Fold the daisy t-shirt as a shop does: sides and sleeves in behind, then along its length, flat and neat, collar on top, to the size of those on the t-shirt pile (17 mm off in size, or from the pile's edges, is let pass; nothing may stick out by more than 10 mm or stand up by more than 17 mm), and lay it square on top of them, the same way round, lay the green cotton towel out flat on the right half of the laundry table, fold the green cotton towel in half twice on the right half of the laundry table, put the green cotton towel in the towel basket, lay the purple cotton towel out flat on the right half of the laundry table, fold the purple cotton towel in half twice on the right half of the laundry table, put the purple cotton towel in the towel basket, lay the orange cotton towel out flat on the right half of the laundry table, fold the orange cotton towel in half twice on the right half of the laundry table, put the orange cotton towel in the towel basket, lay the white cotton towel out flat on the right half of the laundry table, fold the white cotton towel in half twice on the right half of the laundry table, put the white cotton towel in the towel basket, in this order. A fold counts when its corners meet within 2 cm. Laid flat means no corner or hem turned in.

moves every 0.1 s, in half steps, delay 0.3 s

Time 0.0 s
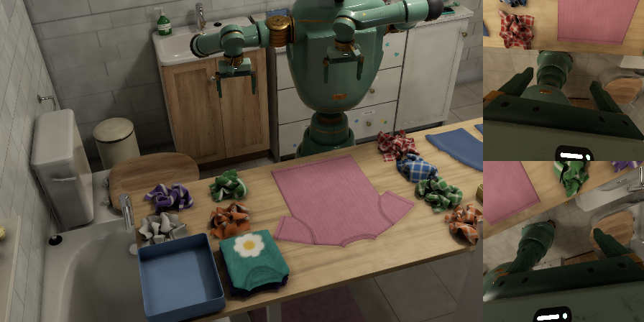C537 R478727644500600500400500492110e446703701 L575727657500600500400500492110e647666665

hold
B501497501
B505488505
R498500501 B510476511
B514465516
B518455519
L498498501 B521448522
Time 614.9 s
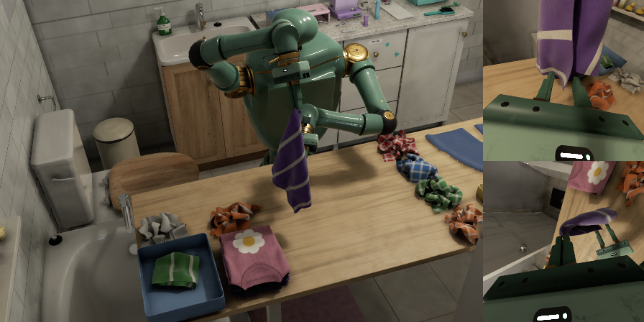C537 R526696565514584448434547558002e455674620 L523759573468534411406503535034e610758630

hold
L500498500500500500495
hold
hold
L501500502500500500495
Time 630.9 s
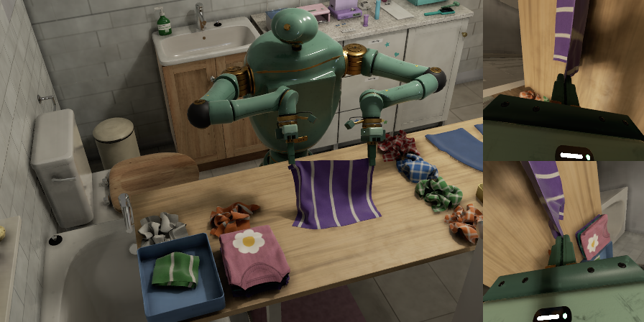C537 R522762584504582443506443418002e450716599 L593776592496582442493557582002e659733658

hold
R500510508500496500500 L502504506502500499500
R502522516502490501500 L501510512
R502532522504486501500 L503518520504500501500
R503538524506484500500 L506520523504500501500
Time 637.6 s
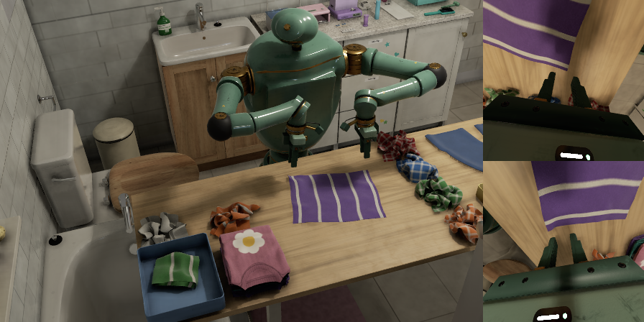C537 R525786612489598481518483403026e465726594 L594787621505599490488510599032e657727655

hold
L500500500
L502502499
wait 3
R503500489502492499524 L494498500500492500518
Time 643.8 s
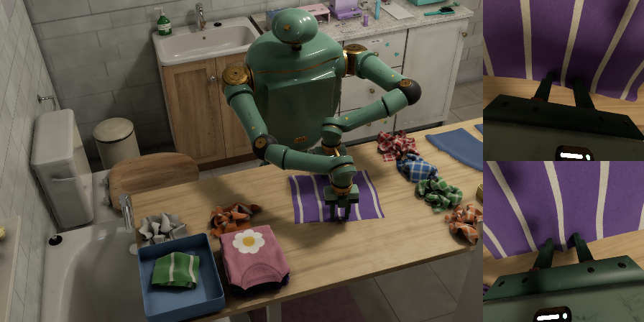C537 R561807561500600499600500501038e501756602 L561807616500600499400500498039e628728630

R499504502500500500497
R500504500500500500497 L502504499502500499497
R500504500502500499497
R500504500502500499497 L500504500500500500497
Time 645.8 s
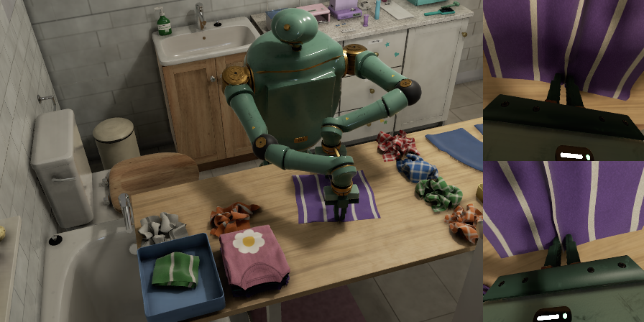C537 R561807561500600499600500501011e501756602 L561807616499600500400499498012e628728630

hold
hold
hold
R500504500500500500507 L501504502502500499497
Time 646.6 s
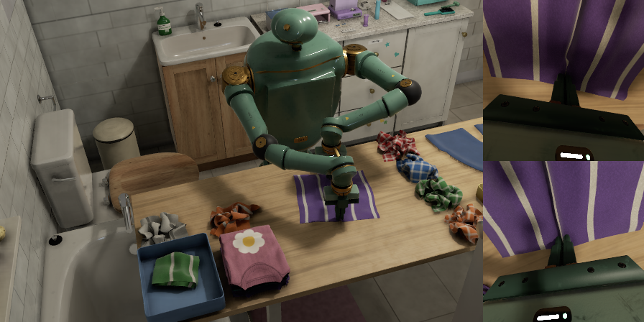C537 R561807561500600499600500501003e501756602 L561807616499600500400499498002e628728630

hold
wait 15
R501496502 L502498501
R501488502 L503490503501500498500
R502476501501500498500 L504476505
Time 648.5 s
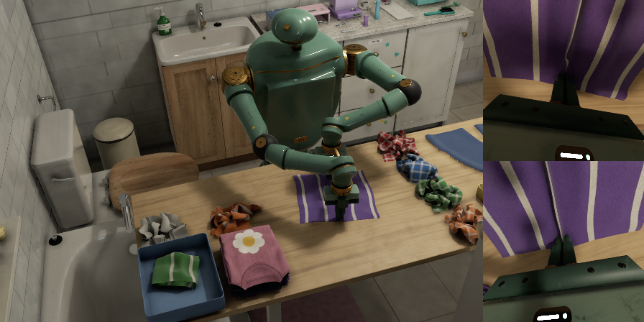C537 R561807561500600499600500501003e501756602 L561807616499600499400499498003e628728630

R502466501 L502466506499500498500
R502458501499500496500 L504462505501500496500
R504456499498502494500 L505458503500500494500
R504452499500502494500 L507452502502502493500
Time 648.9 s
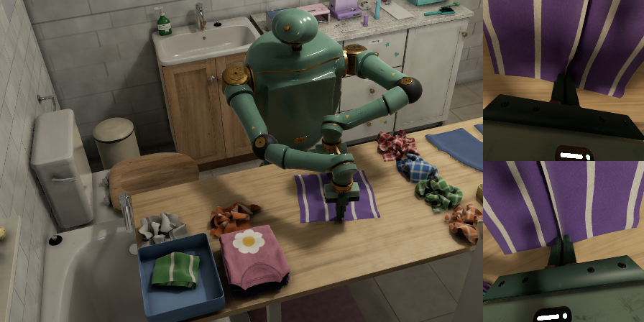C537 R562804561501600500600499501003e501755601 L561804617500600499400500498003e628726630

R508448500500502492500 L511448501502502491500
R510446499500502492500 L515448502502502491500e496458507
R512446499500502492500 L515448502502502491500e498462509
R514446498499504490500 L519446501501504489500e499458511
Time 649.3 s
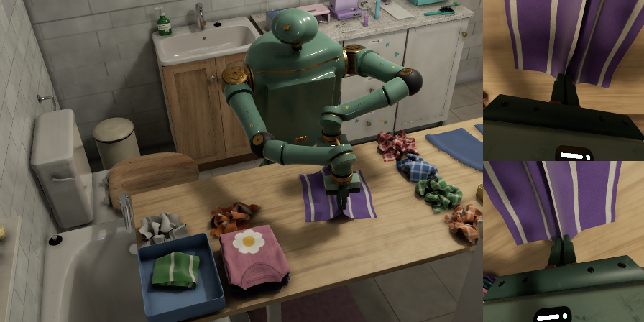C537 R563794561505600499600495500003e499752599 L563794617505600500400505499003e628718631

R516446500499506488500 L525444499500506485500
R520444497500506485500 L531444498500506485500
R523446494500506485500 L536446496500506485500
R528450494499506488500 L542452494501506487500
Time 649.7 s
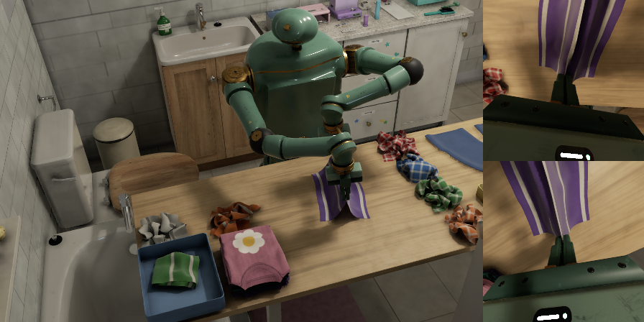C537 R566783561512599499599488497003e499747598 L567783617512599499401512501003e627708633

R529452494499506488500 L546456493501506487500
R534458495498508486500 L550462492500506485500
R535468492498508484500 L554468493500508484500
R539476491498508484500 L555474495500508484500
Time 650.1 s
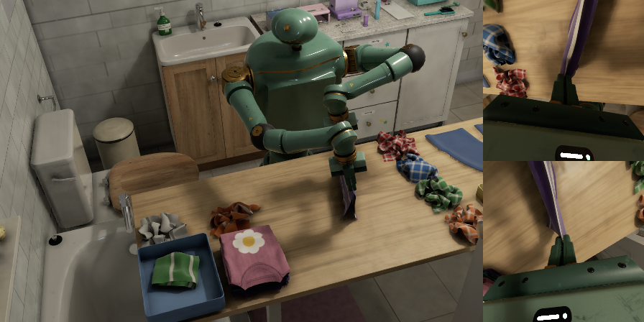C537 R571772559522598498597478493003e500742597 L575772615521598498402521506003e629699638

R541482491498506486500 L553478496498506486500
R545486490496506487500 L554484493498506486500e522494519
R542488488496508487500 L554488491500506485500e523502514
R535492490497506490500 L545492491501504489500
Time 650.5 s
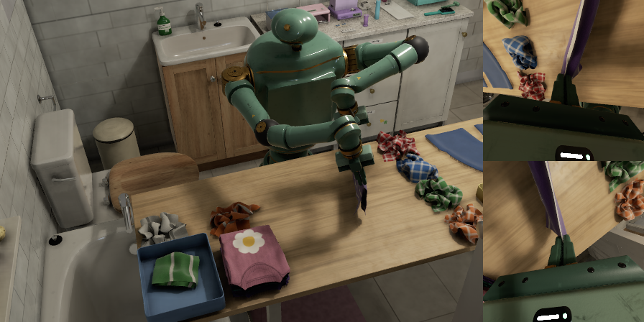C537 R579766558532595496594468488003e504738598 L586765614531595496406531511003e632693643

R521494494498504492500 L531496493500502492500
R509496495 L516498498
R501498498 L504500501
hold
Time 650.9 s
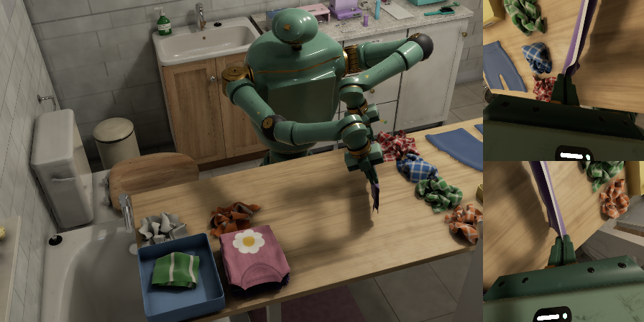C537 R587764556539592494591461485003e510736600 L596763611538592494409539514003e637693646

hold
hold
hold
hold
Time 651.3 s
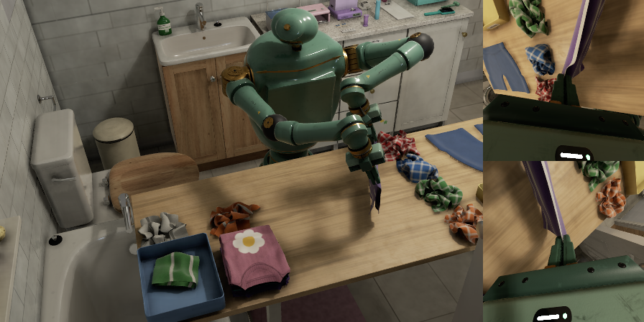C537 R588763555540591493590459485003e511735601 L598763611540591493410541514003e638693647

hold
hold
hold
hold
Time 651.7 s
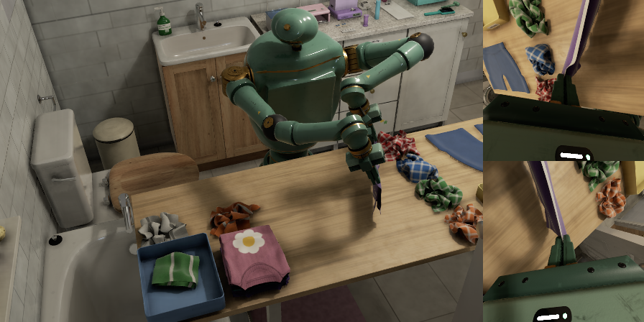C537 R588763555540591493590459485003e511736601 L598763611540591493410541514003e638693647

hold
hold
hold
hold
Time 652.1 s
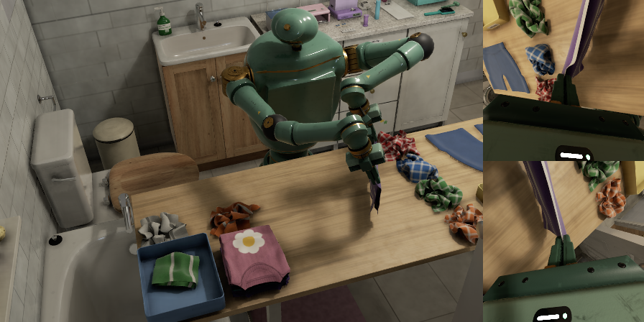C537 R588763555540591493590459485003e511736601 L598763611540591493410541514003e638693647

hold
hold
hold
hold
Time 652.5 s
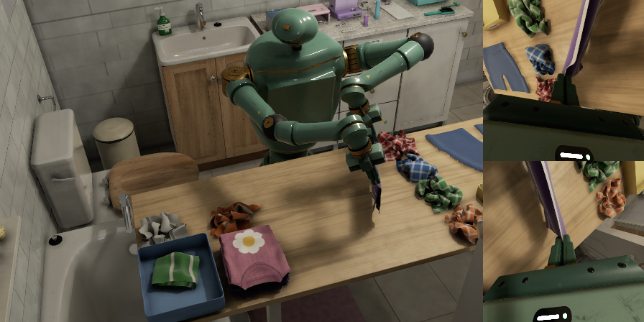C537 R588763555540591493590459485003e511736601 L598763611540591493410541514003e638693647

hold
hold
hold
hold
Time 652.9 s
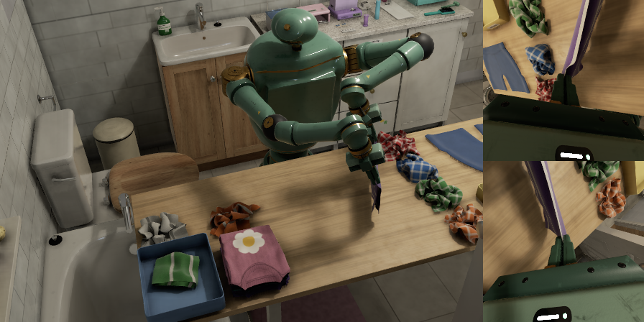C537 R588763555540591493590459485003e511736601 L598763611540591493410541514003e638693647

hold
hold
hold
hold
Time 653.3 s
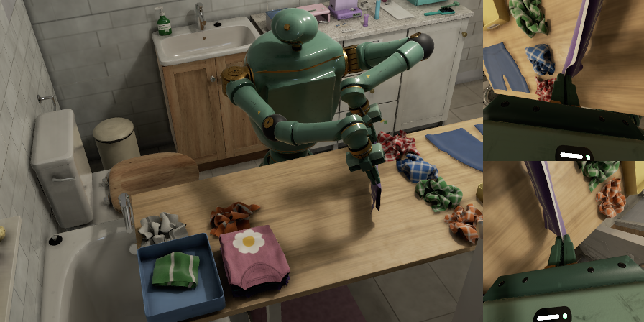C537 R588763555540591493590459485003e511736601 L598763611540591493410541514003e638693647

hold
hold
hold
hold
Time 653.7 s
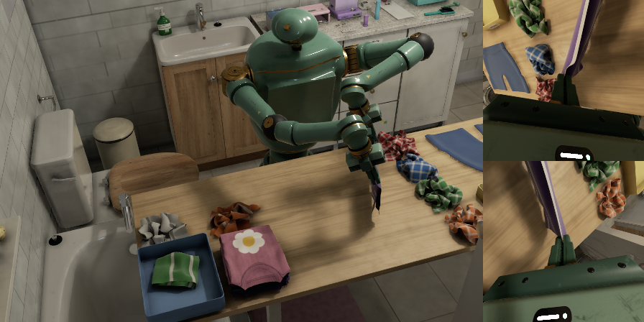C537 R588763555540591493590459485003e511736601 L598763611540591493410541514003e638693647

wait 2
R498510501499500496500 L497510503499500496500
R498520501498500492500 L497520503500500492500
R491530498497500488500 L492530502499500490500
R485534498496500487500 L488534501499500488500
R477532500499500488500 L479532506499500488500
R470524504499500490500 L469528509499500490500
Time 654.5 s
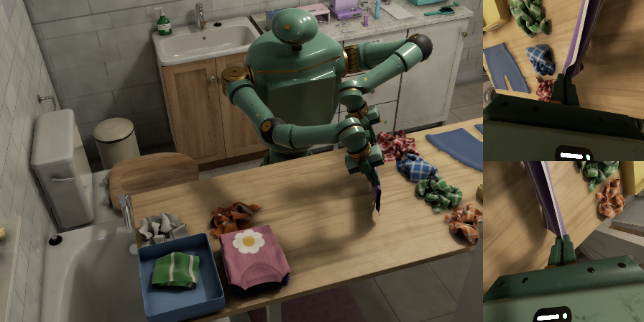C537 R588766555543590492588456485003e509739600 L598766611543590492411544514003e636693645

R464522506499500490500 L463526510499500490500
R464524506498500492500 L460524507500500492500
R464524506498500494500 L462524506498498494500
R469524507498500494500 L467524509498498494500
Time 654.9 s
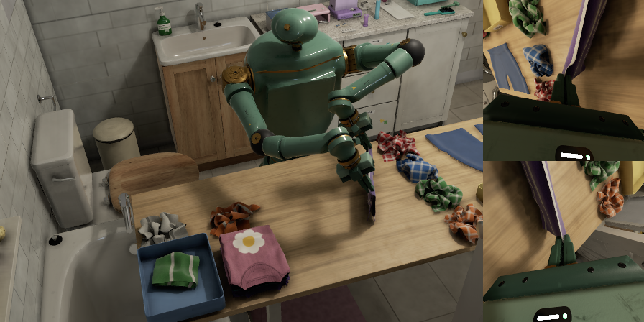C537 R583772556551586491584448486003e500749599 L593772612551586491416552514003e628694639

R469522507500500494500 L469524509498500494500
R466520505500500494500 L467524507501500496500
R466522505498500494500 L467526507501500496500e459518480
R466526505499500496500 L467526509499500496500e460518482
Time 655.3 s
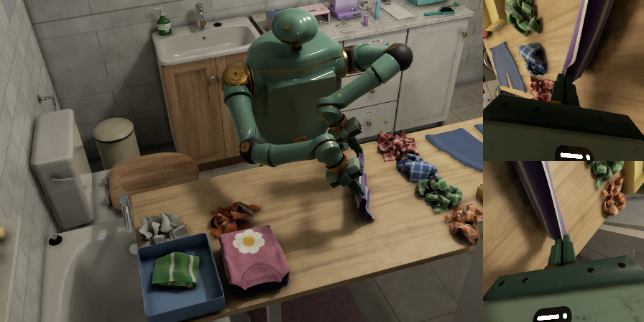C537 R576777557555583490582444486003e490757599 L586777613556582490419557513003e617695634

R472524506499500496500 L473520508499500496500e467514486
R483514505 L481514505
R490508503 L489510505
hold
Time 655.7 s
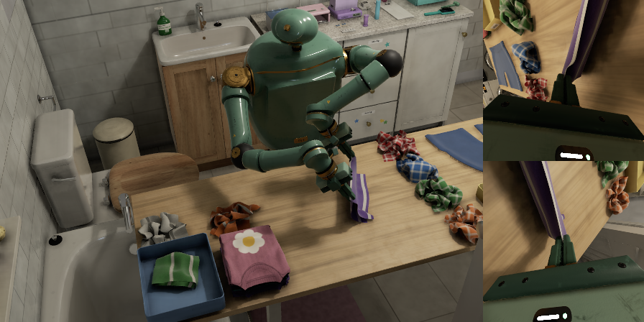C537 R570782558558580489579441487003e482764601 L580782614558580490421559513003e608698630

hold
R498498501500500500500
hold
hold
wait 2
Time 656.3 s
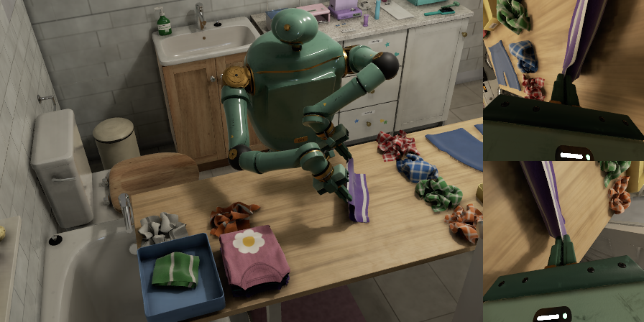C537 R568784558559580489579440487003e479766602 L578784614559580490421560513003e605700629

R494506502 L495506504
R488512503499500498500 L488516503499500498500
R480520503499500496500 L480524503499500496500
R476524505499500496500 L472526506501500496500
R472526506499500496500 L471528506501500496500
R472526506499500496500 L473528508499500496500
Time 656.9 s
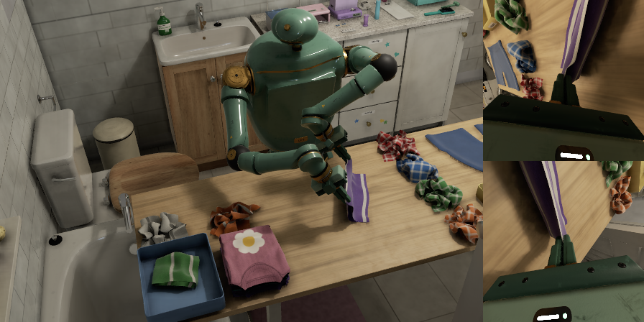C537 R566786558560579489578439487003e478767602 L576786614560580489421561513003e603701628

R474526505499500496500 L475526507499500496500
R476526505501500496500 L475526507499500496500e469528492
R474526505499500496500 L475528507e475538491
R474526505499500496500 L475528507499500496500e481542491
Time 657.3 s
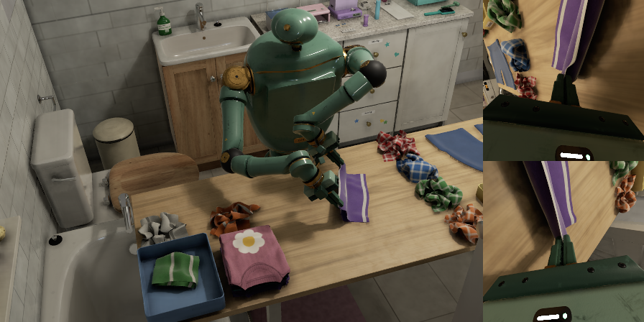C537 R561792560562578489577437487003e471772605 L571792615562577489424563512003e594705626

R473526508499500496500 L472526506e479548491
R473524508498500494500 L471526506499500496500e479548493
R471524508 L469524507499500496500e474550495
R471522506501500496500 L468520505499500496500e479542498
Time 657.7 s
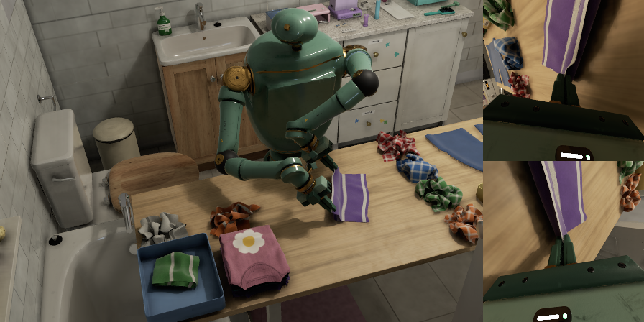C537 R555798561564576488575435488003e466776609 L565798616565576489425566512003e588712625

R476516503 L474514503e481534499
R482508503499500498500 L482508503499500498500e485526500
L492504502e494514500
hold
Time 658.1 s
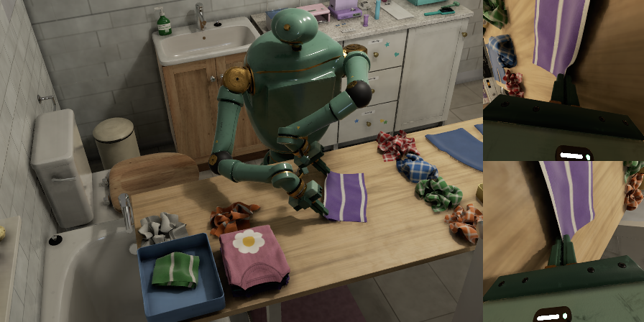C537 R549803562567574488572432488003e460780614 L559803617567574489427568511003e583722624

R500498500 L500500500
hold
hold
hold
R497498503500500500521 L494498502500500500521
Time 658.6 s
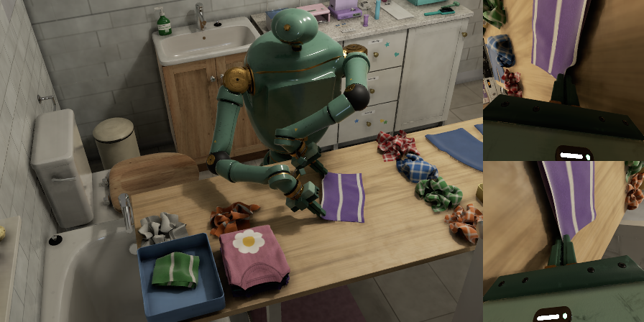C537 R548803562567573488572432488003e458780615 L557804617567573489427568511003e582725624

R493498504 L490498503e496508501
R487496504 L485494504e496510501
R482494503 L483492505e490510501
R480492503 L479492506
R478492504501500502500 L478488504501500502500
